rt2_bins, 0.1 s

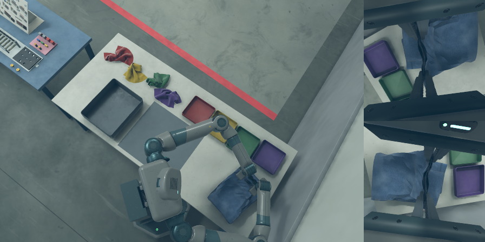R 654 -151 1032, 6 8 -99, 94 34 9, 7. L 616 -35 1032, 8 5 -100, -94 -34 -9, 7. Base. Camera 26 -166 2976, 16 31 -94, 94 -33 5

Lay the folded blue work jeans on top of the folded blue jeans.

0 130 129 126 128 128 128 247 130 129 126 128 130 128 242 128 128 128
